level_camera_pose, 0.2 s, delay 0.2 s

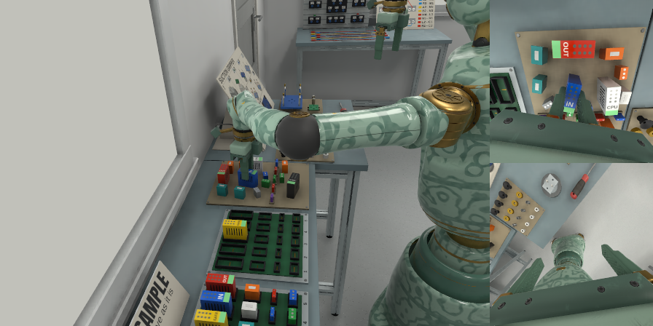R 440 317 1145, 0 100 0, 71 0 71, 110. L -25 577 866, 0 100 0, 40 0 92, 21. Base. Camera 621, -3 53 85, 100 6 0
R610579536500600500571500571110 L494644467500600500540500592021 B500500500

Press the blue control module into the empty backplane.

L494640466500600500539500592000
